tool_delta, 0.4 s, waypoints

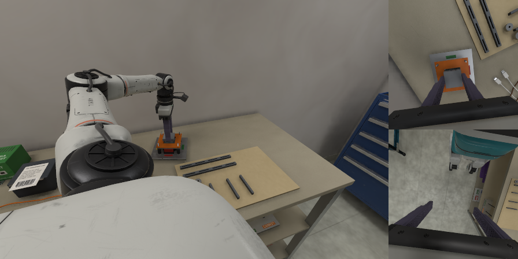R 319 188 -83, 0 100 0, -34 0 94, 128. L -122 454 654, 0 100 0, 0 0 -100, 53. Base. Head 70 33. Camera 1393, 0 54 84, 100 0 0

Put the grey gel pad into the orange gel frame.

L502500509505505501490 B500500500 E500500
